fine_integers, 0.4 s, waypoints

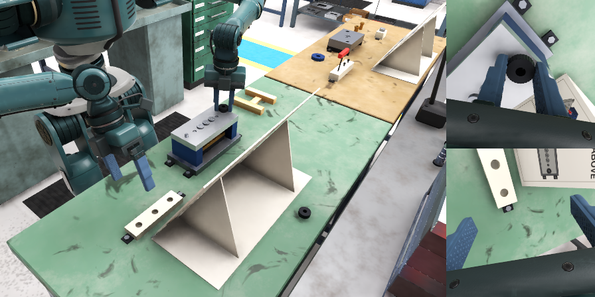R 423 -223 146, 35 0 -94, 94 -1 35, 104. L 370 167 113, 0 0 -100, 83 56 0, 29. Base. Camera 858 -526 644, -44 64 -63, 80 60 5
42345,-22313,14604,20423,20134,3636,10398,36974,16654,11309,14732,27746,25,2900,0,0,0

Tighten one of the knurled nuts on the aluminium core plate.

42373,-22292,14621,20423,20134,3636,10398,36976,16655,11325,14732,27746,24,4400,2,-1,0
